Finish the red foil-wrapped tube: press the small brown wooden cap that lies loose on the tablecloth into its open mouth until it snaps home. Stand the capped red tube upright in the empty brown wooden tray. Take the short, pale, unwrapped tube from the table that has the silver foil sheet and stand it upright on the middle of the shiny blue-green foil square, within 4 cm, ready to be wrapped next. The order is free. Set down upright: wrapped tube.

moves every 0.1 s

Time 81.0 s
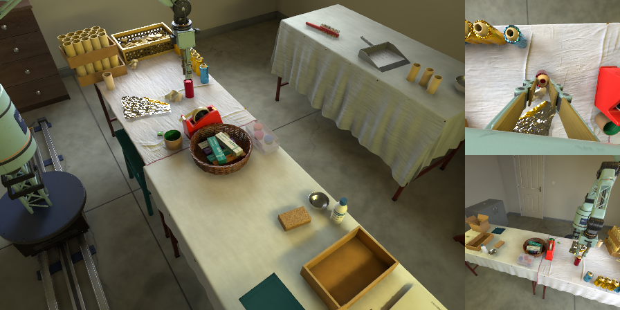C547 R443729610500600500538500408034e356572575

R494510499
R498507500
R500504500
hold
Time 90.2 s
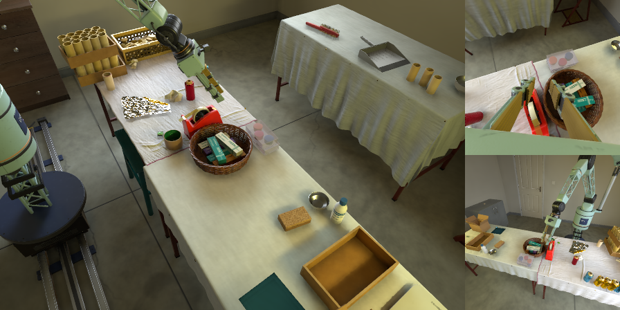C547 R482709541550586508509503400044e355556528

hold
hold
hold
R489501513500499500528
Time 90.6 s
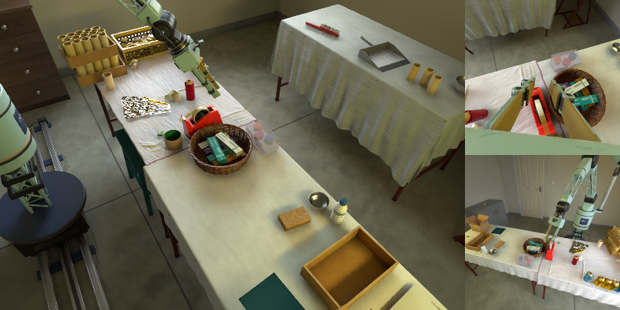C547 R481708543552585506509501400044e353554532

R479506521499498500500
R467509534499496500500
R459509542499495500500
R455511545499494500500
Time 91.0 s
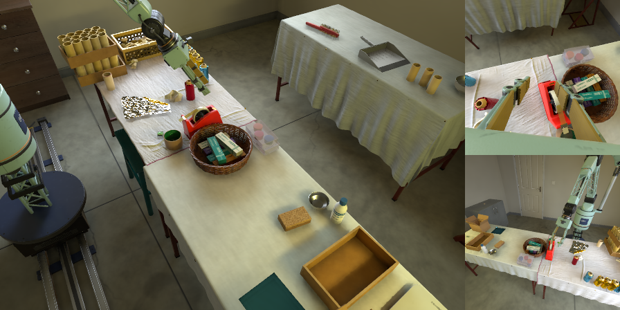C547 R468712555552585507514500401071e349550539

R454512547500493500500
R455513548500493501500
R455512551500493501500
R454513553500492501500
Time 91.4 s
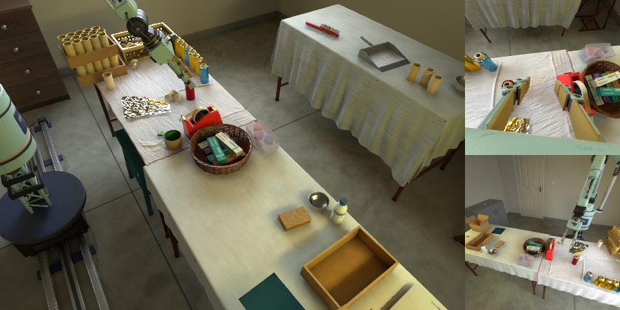C547 R447717577552584512525499403072e343546550

R455515552500492501500
R459518550501492502500
R465520545502492502500
R478519533
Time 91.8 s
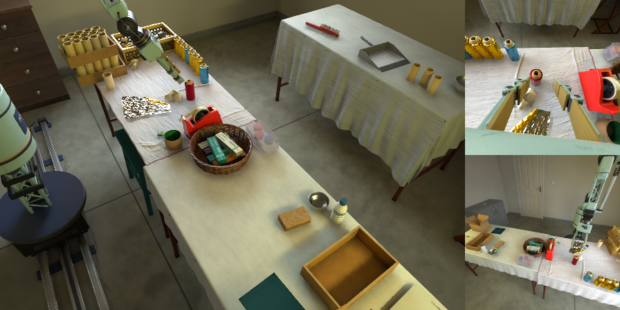C547 R431725596551584518535499406072e340546562

R492517521501497502500
R499511510
hold
hold
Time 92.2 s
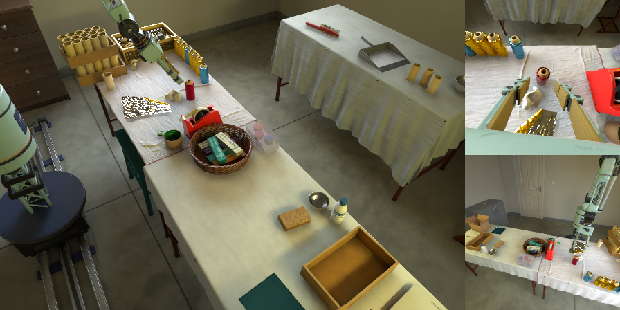C547 R430728600549585519536500407072e342550566

hold
R508512503
R516524506
R522536508
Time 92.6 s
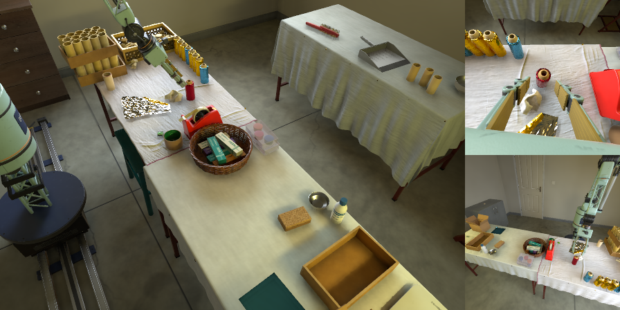C547 R435735602548585519536500407071e345554567

R522536508
R517529507
R511520505
R504507502
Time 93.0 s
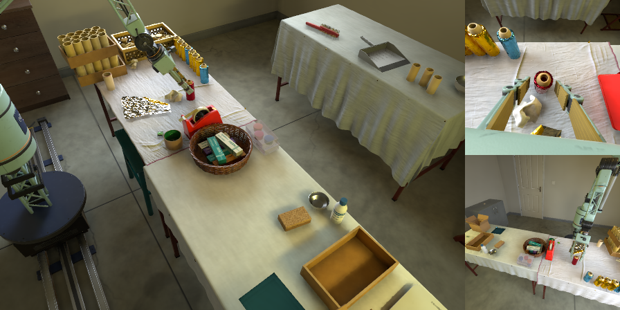C547 R441746604548585519536500407072e354566570

hold
R500500500
hold
R500501500500500499472
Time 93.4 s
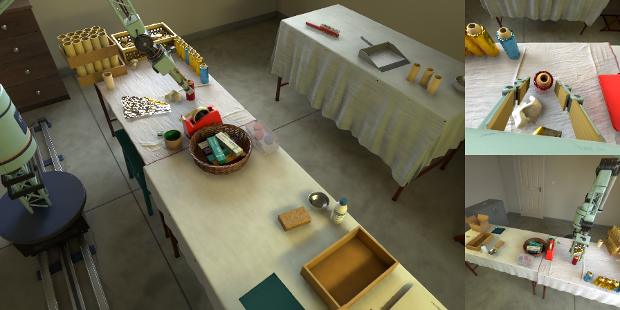C547 R441746604549585519536500407072e354567571

hold
R500500500500500500500
hold
hold
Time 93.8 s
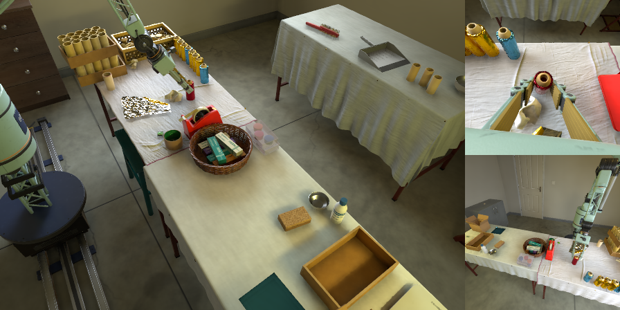C547 R441746604549585519536500407046e354567571

hold
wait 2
R500487500
R500471500
R501453498500501500500
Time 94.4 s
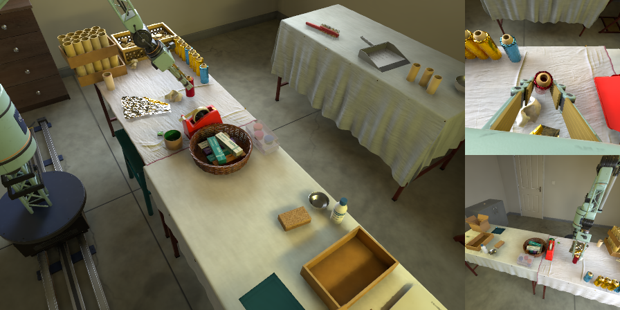C547 R441738604550585519536500407046e352563570

R504444494
R509442485500502501500
R516445475500504501500
R525459464500505501500
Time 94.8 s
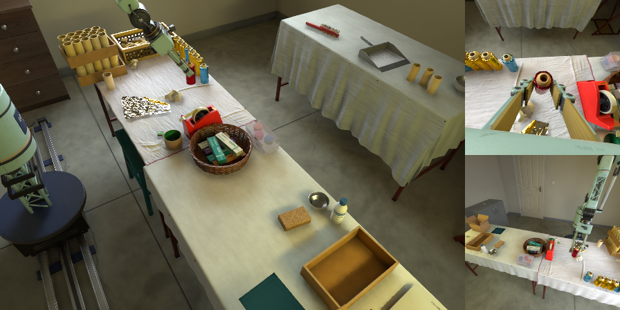C547 R446715596550585517532500405046e341547562

R530471455500506500500
R534486447500507500500
R536493444500508499500
R537498442500508499500
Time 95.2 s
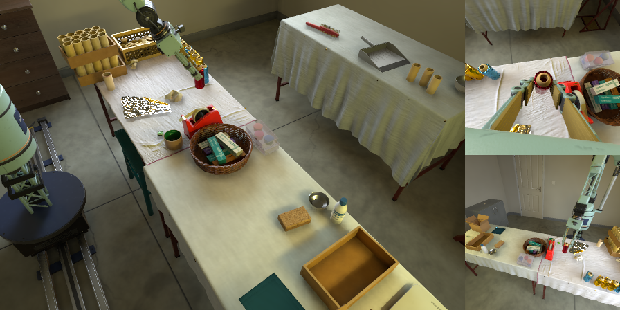C547 R460709575551585512522500402046e343545550

R536500441500508499500
R537500441500507499500
R537500440500507499500
R536500441500507499500
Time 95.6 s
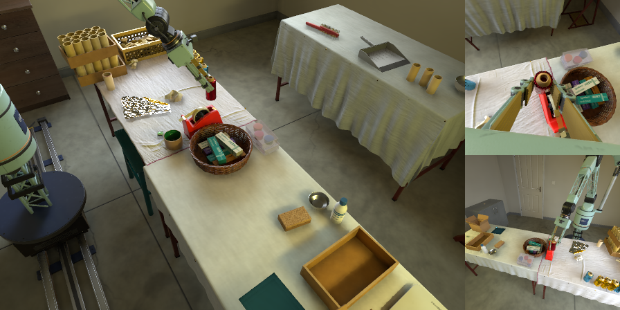C547 R475709552551586507512501401046e349550538

R536501442499507499500
R536500443499507498500
R535500443499507498500
R535501443499507498500
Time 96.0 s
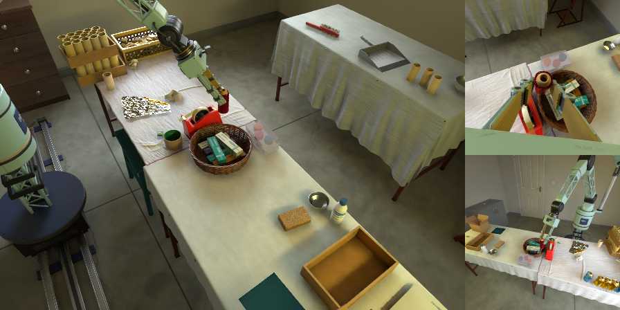C547 R489709528551586502503501400046e356557526

R535501443499507498500
R535501444499507498500
R535500445499507498500
R534501446499506498500
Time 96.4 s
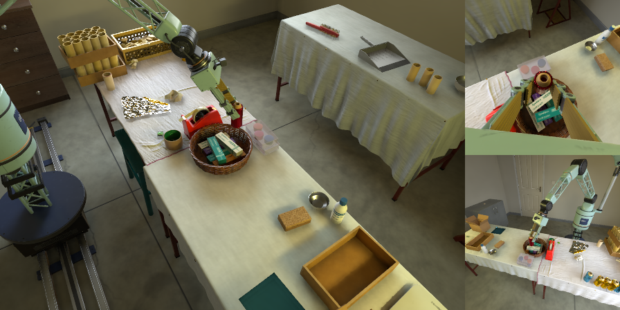C547 R504709505551586498494501400046e363567515

R531501451499505498500
R523500463499504498500
R515500476498503498500
R507501489
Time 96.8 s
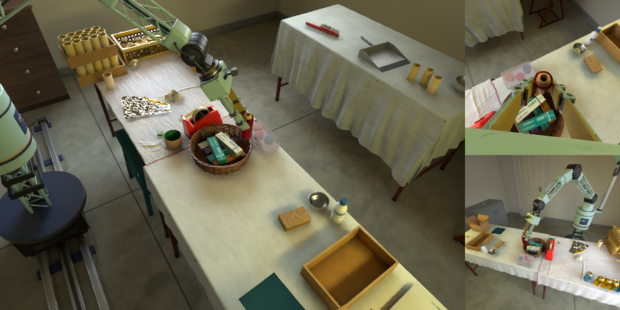C547 R512709490551586495490501401046e368576506

R503501497499501498500
hold
R500499500499501498500
hold
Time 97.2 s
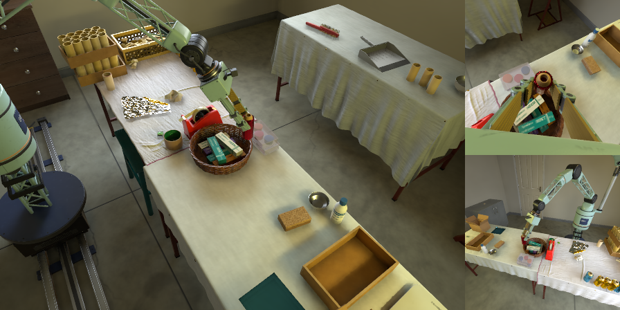C547 R513709490553585494488500401046e368576507

hold
hold
B500497500
B500491500
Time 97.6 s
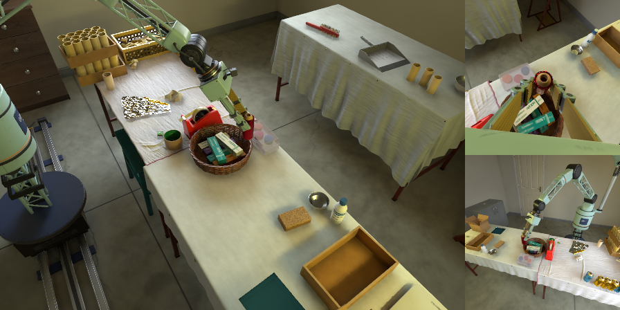C547 R513709490553585494488500401046e368576507

B500483500
B500476500
B500470500
R500501500501499501500 B500464500
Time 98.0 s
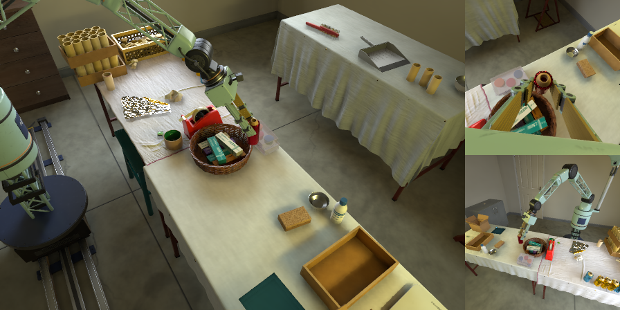C547 R519709480553585494488500401046e373576499

B500458500
B500453500
B500448500
B500444500
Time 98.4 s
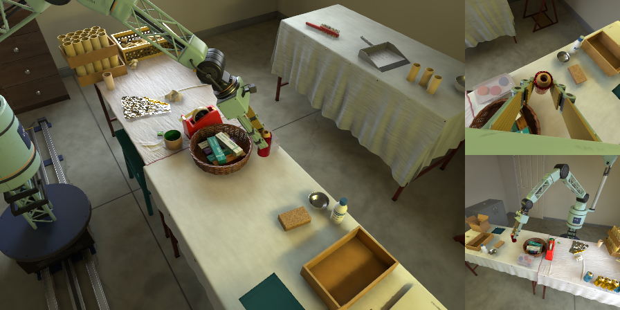C547 R530709463552585495489501401046e384576482

B500440500
B500437500
B500433500
B500432500
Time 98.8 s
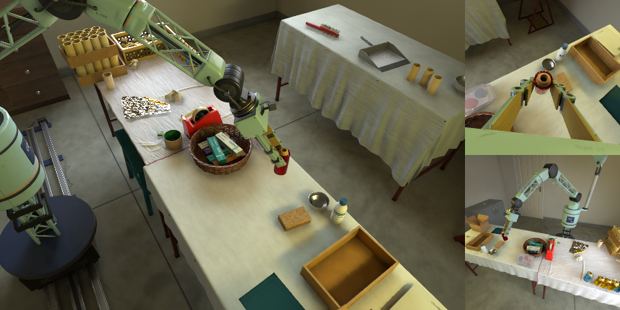C547 R544709439552585495489501401046e398576459

B500431500
B500430500
B500430500
B500431500
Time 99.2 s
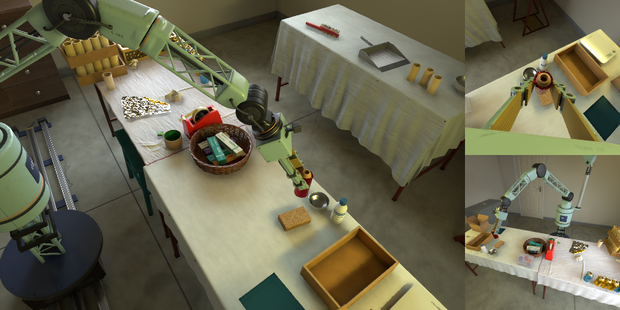C547 R560710414552585495489501401046e413576434

B500432500
B500434500
B500437500
B500441500
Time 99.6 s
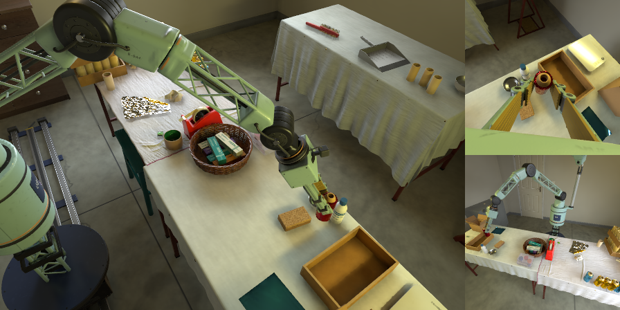C547 R574709391552585495489501401046e428576409

R500499500499501500500 B500445500
B500449500
B500454500
B500460500
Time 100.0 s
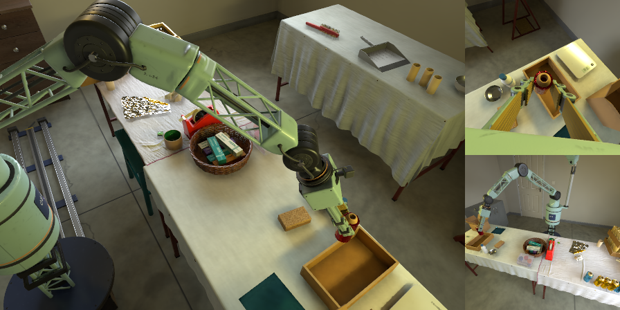C547 R585709373552585494488500401046e440576391

B500466500
B500472500
B500479500
B500486500
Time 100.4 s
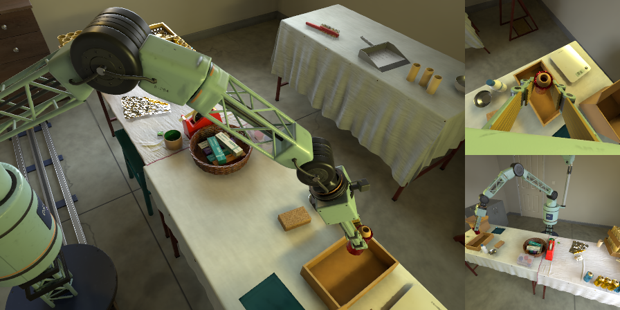C547 R591709363552585494489500401046e446576381

B500492500
hold
hold
hold
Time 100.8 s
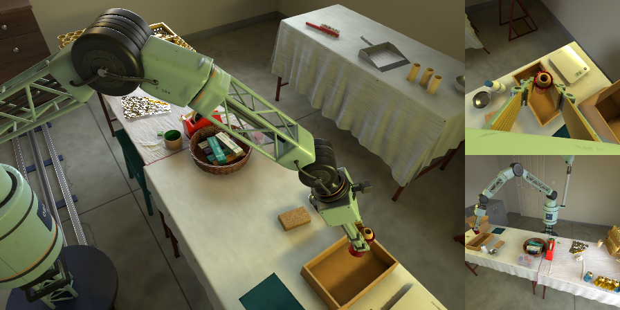C547 R592709362552585494488500401046e447576379

R500512499
R501527497
R502542496
R501549497
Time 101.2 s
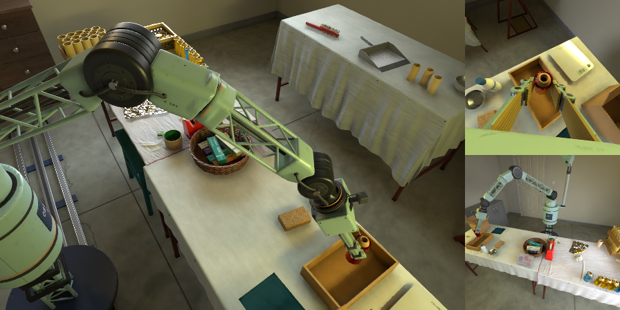C547 R592722361552585494488500401046e451582378

R500551498500501499500
R499550499
R499540499
R500528500
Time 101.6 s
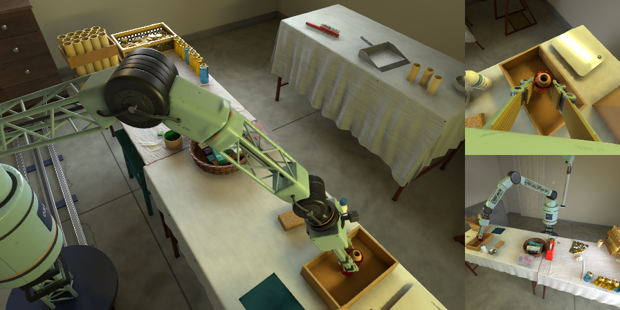C547 R592741361552585494488500401046e456594377

R499518500
R499512500500500500526
R500507500
hold
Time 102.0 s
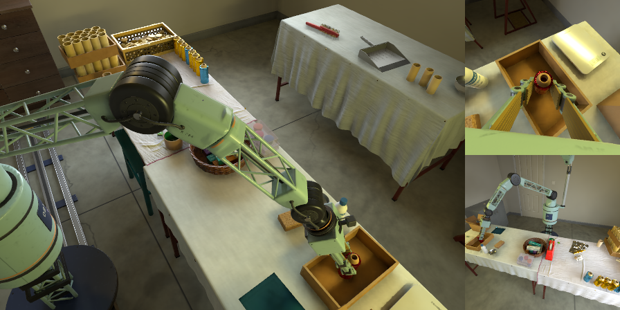C547 R592745361552585494488500401051e458598377

R500500500
hold
hold
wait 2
R493489501
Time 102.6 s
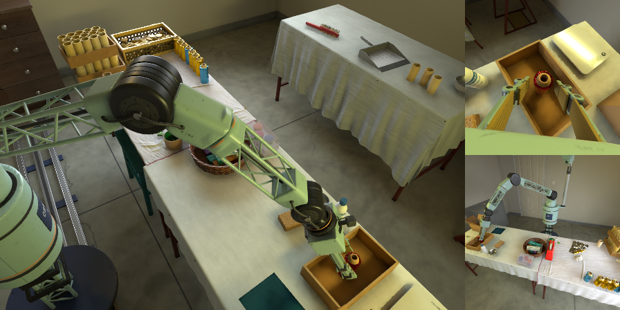C547 R592745361552585494488500401072e458598377

R484476503
R472462508500499500500
R464459514500499501505
R457462522500498501500
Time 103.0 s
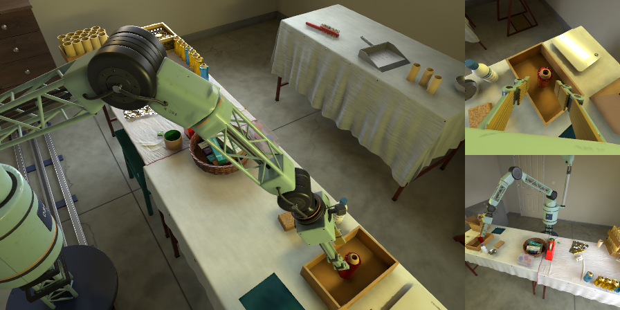C547 R582732364554584494488500401072e450581379

R453469530500497502500
R452480536500496503500
R452488541500496503505
R453495544501496503505
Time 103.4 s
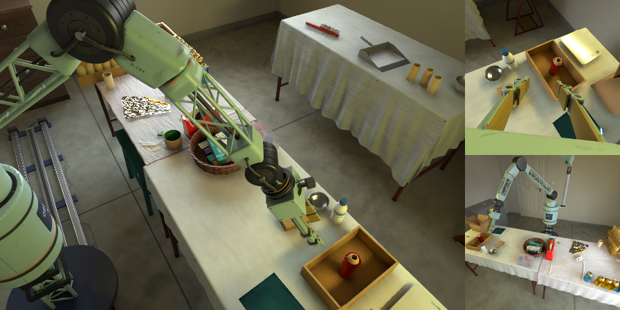C547 R562722379554584496493500400076e439562387

R453499546500495503497
R453501546500494502500
R453502548500495502500
R453501551500495503500
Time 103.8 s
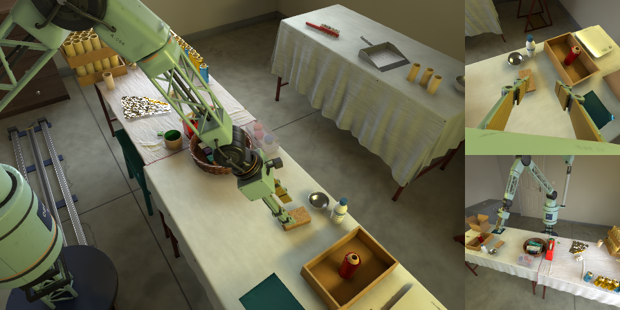C547 R542721397555584500501500400073e431552396

R453501551500494503500
R453501549501493502500
R453501549501493502500
R453501549501492503500
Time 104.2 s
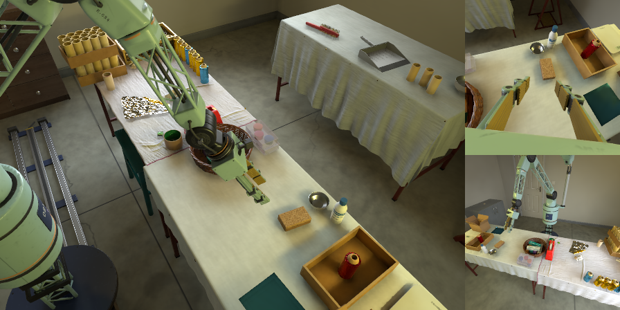C547 R522721417554584504509499400073e424545408

R453501549501492503500
R454501547501492502500
R453501548501492502500
R453501548501491502500
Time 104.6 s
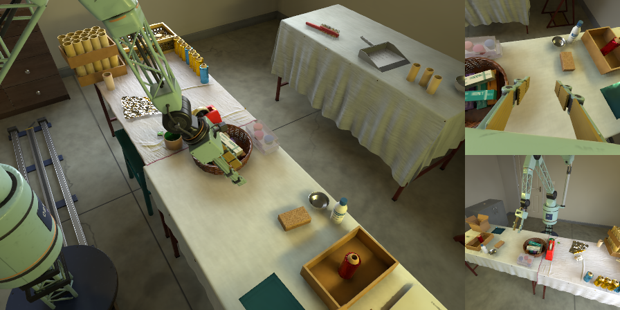C547 R503721437553584509519499402073e417540419

R453500548501491502500
R453501548501490502500
R453501548501490502500
R453501547501490502500
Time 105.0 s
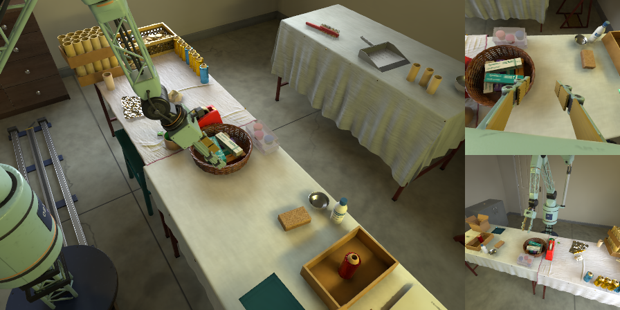C547 R483721456551585516531499405073e409536432

R453501548501489501500
R453501548501489501500
R453501547501489502500
R452500547501488502500
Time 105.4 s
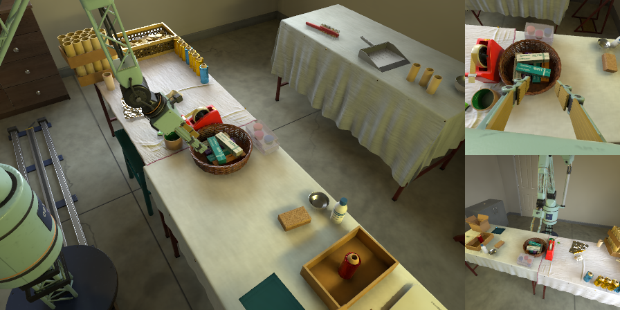C547 R463721476548585522544498410073e400534445

R453501547501488502500
R453501547501488502500
R453500548501488501500
R452500547501488501500
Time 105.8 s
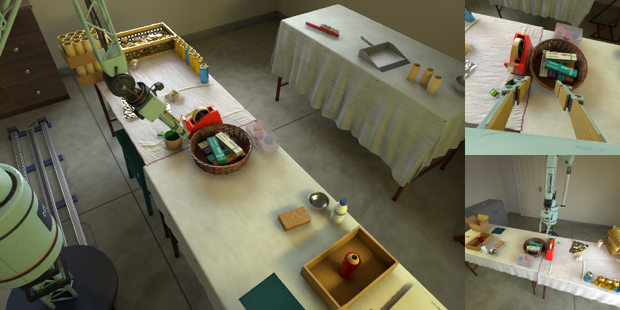C547 R444721495544585529558497418073e390533458

R452500547501487502500
R454501547502487502500
R453501547502487502500
R452501547501487502500
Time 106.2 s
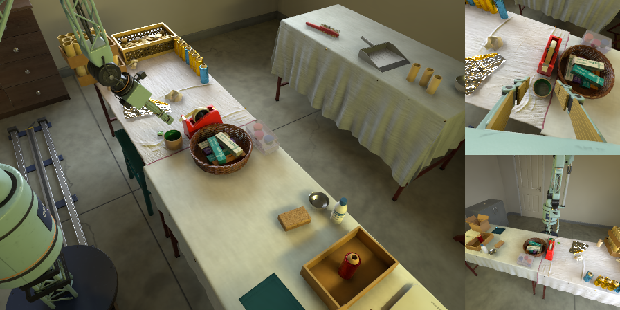C547 R424721515539585536570498429073e378533471

R452500547501487501500
R452500547501488501500
R453501547501488502500
R453500547501488502500
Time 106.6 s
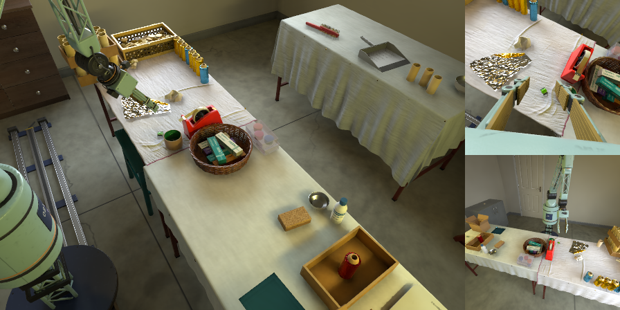C547 R404721534533585541581497441073e365533481

R452500547502488502500
R452500547502488502500
R453500547502488502500
R453500547501488502500
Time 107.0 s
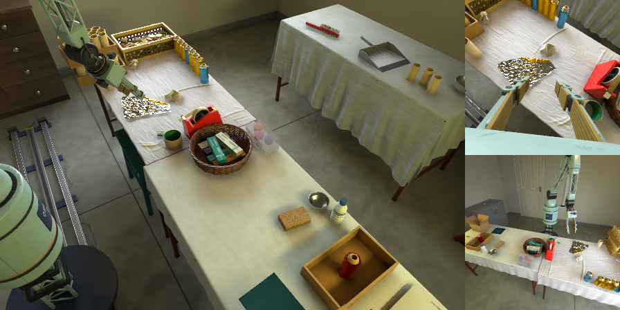C547 R385721554525585546589498455073e352534490

R452500547501489501500
R453500547501490501500
R452500547502490502500
R453500547502490502500
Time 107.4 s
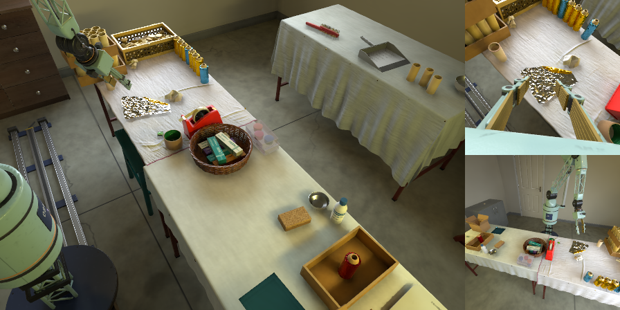C547 R365721573519585549594498467073e339536498

R452500547501490502500
R452500547501490502500
R453501547502491501500
R453504548502492501500
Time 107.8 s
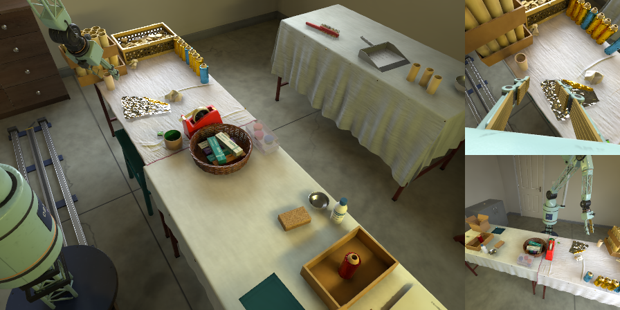C547 R345721593512586550598499479073e327540505

R455507548502492501500
R463514547501493502500
R471521543501494501500
R483523533502497501500
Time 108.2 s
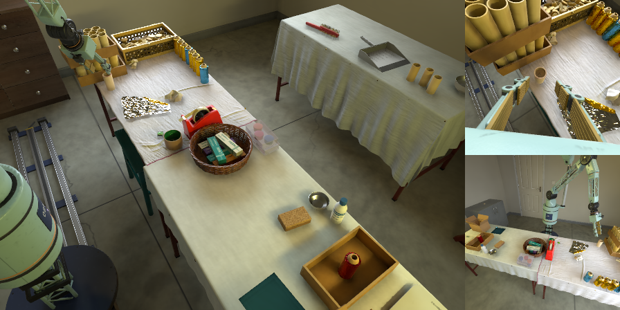C547 R330726612506586551599500488073e319549515

R493519520
R499510509
hold
hold
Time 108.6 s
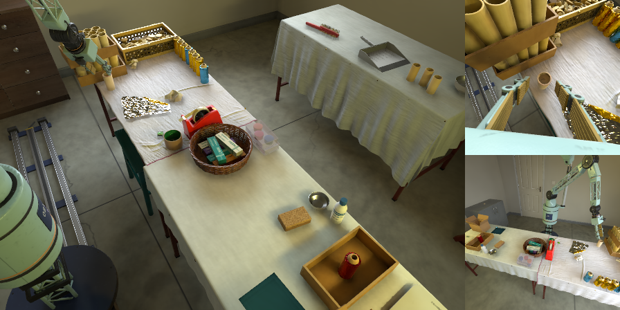C547 R328731617506585552599500489073e319554520

hold
R502512499
R504524499500499500500
R505534507
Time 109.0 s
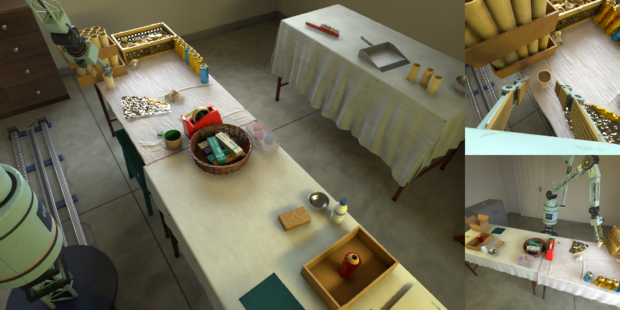C547 R329736617505585552599500489073e320558522

R504534514
R502527515
R501517510
R500507505
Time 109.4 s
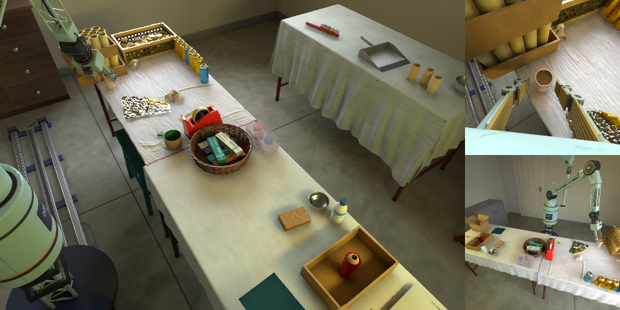C547 R330748622505585552599501490073e321568530

hold
hold
hold
R500500500500500500468
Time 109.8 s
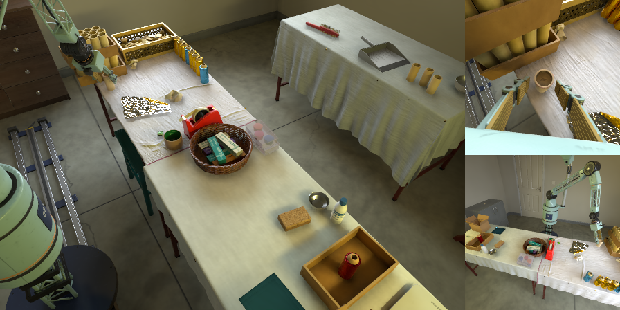C547 R330748623505585552599501490073e321569530

hold
hold
hold
hold
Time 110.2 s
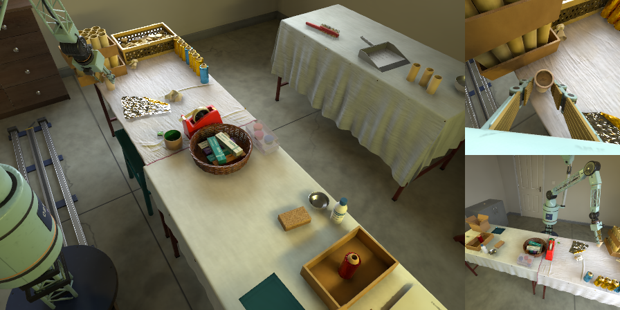C547 R330748623505585552599501490046e321569530

hold
hold
hold
R500500500500500500494
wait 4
R500486500
R501470499
R502451497
